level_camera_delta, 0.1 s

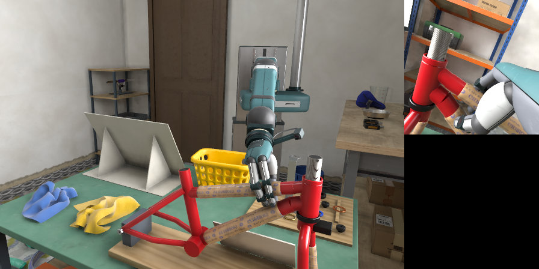R 138 270 524, 15 82 -55, -52 -41 -75, 19, tips 15 15 124, 21 53 125, 4 45 122. Base. Camera 1234, 0 26 97, 100 -2 0

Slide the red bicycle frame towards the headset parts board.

R499498498498500501484t503522496i499487494m500500500
